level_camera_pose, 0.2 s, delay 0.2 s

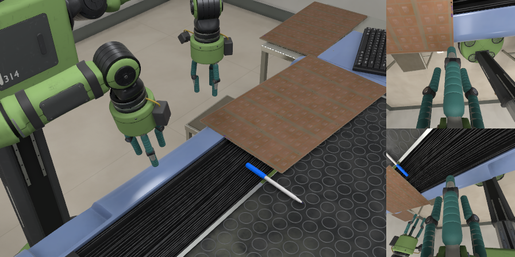R -108 618 693, 15 98 16, -69 22 -69, 44. L 14 685 1017, 0 100 -1, -39 -1 -92, 44. Camera 814, -2 63 78, 100 4 0
R473655423515598516431522431044 L503671504500600499461499408044

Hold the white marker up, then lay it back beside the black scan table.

R477654425525593526433536435044 L517675484500600500479500402044
